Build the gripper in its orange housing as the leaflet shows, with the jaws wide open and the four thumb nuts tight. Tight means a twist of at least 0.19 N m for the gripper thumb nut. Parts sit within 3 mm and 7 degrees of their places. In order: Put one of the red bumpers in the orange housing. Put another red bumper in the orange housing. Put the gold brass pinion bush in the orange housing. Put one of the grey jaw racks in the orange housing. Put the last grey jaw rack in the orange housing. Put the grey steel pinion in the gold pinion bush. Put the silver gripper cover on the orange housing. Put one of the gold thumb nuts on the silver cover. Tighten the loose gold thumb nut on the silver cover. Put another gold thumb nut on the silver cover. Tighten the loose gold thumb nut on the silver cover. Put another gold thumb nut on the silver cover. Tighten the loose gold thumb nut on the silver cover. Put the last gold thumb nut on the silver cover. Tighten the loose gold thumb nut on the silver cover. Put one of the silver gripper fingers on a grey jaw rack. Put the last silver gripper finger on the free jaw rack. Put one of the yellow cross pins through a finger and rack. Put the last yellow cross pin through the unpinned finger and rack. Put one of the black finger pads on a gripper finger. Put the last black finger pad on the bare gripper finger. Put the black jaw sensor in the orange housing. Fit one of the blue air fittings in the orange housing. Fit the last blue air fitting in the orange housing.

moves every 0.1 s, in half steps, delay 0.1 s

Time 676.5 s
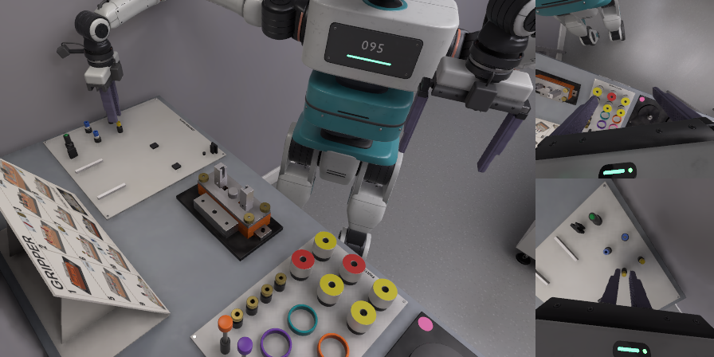C545 R400676480500600500502500600022e446596537 L584612382500600500596500471128e655556405

hold
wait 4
R500518500e498508499
R500534500
R499530498
R500518500
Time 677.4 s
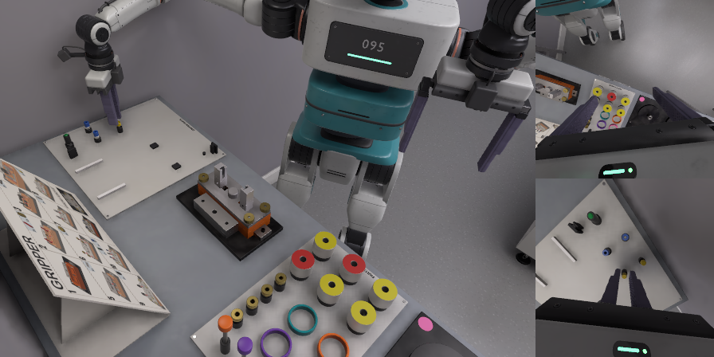C545 R400680479500600500502500600022e445597537 L584612382500600500596500471128e655556405

R500508500
hold
hold
R500500500500500500479
hold
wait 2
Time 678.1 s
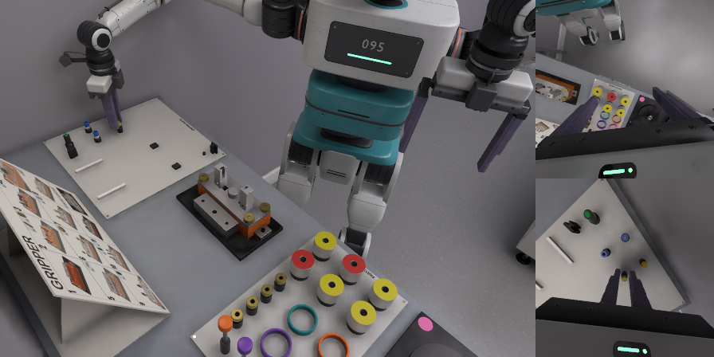C545 R400683479500600500502500600022e445597536 L584612382500600500596500471128e655556405

hold
hold
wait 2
R502492499
R502484499
R500478500
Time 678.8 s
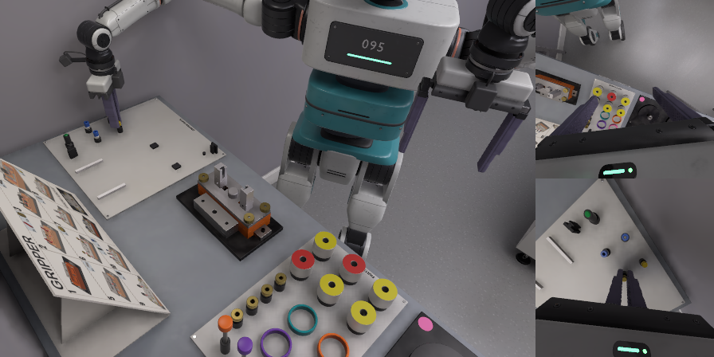C545 R400682479500600500502500600011e445597537 L584612382500600500596500471128e655556405

R500476500
R504480499
R508490500
R513500501
R516506500
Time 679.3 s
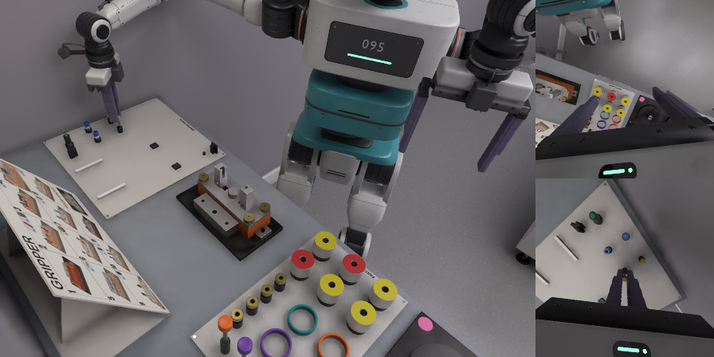C545 R401677479500600500502500600011e446597538 L584612382500600500596500471128e655556405

R510514499
R502518499
R494514500
R488508501
R482504501
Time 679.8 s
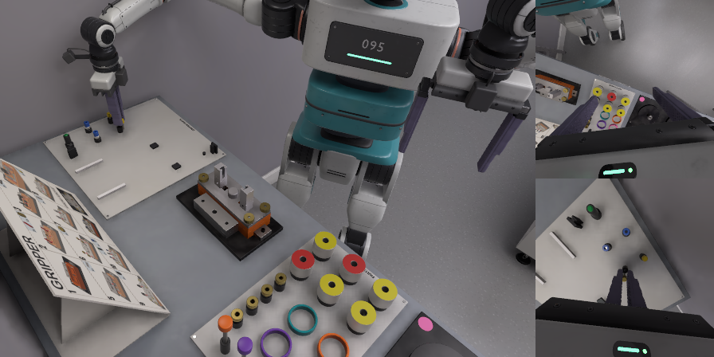C545 R402680479500600500502500600011e446596538 L584612382500600500596500471128e655556405

R476504502
R476508502
R478510502
R480514503
R483516505
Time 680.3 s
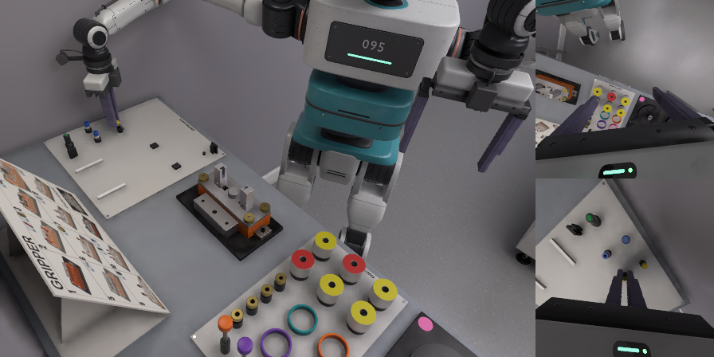C545 R398681479501600500502500600011e444597535 L584612382500600500596500471128e655556405

R486518504
R488516503
R492514502
R496510501
hold
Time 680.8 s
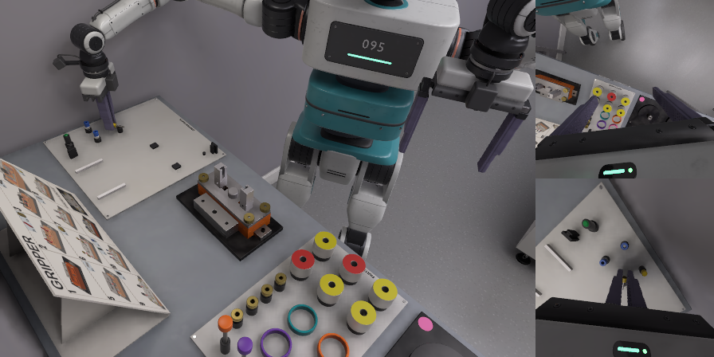C545 R395685479501600500502500600011e443597533 L584612382500600500596500471128e655556405

hold
R499474502
R499442502
R500412500e508502514
R503400497500502500500e504502507
